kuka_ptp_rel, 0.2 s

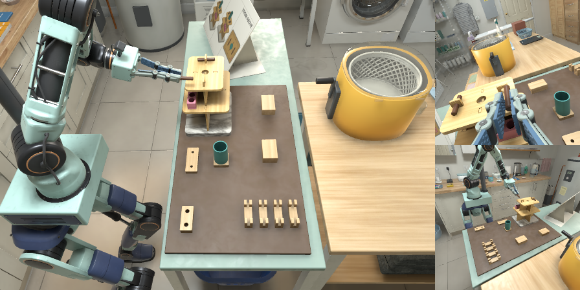R joints -32 32 61 135 -94 98 -25, 323 324 270, 95 -3 -32, -4 -100 -4, 11. Torso joints 329. Base. Camera 515 -478 953, -6 61 -79, 100 3 -5

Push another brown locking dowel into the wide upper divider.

PTP_REL {A1 -5.35, A2 2.44, A3 -7.00, A4 -0.50, A5 -3.74, A6 0.37, A7 1.05}
GRIP(0.0)
